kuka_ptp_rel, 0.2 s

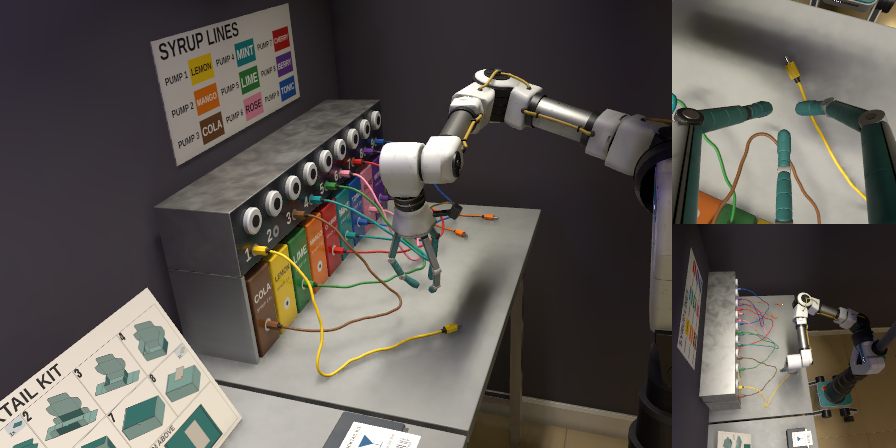R joints 109 20 -97 112 106 -97 15, 478 -22 1013, -4 -24 -97, 24 94 -24, 29, tips 0 -21 200, 18 11 200, -18 11 199. Torso joints 345. Base. Camera 129 1101 1681, 40 -82 -41, -91 -39 -10

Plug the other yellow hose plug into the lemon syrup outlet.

PTP_REL {A1 -2.37, A2 -1.44, A3 -2.02, A4 -6.01, A5 3.55, A6 -0.54, A7 9.20}
GRIP(29.1)
